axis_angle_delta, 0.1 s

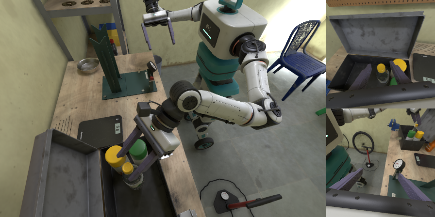R 384 -45 238, -12 74 -67, 99 9 -7, 128. L 624 568 238, 67 27 -69, 37 -93 0, 66. Camera 554 710 673, -14 -58 -80, -97 22 1

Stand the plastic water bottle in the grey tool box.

right position: 0.0 0.0 0.0
left position: -1.2 -0.6 3.8; rotation: 0.47 0.88 0.09 0.4; gripper: 7.4
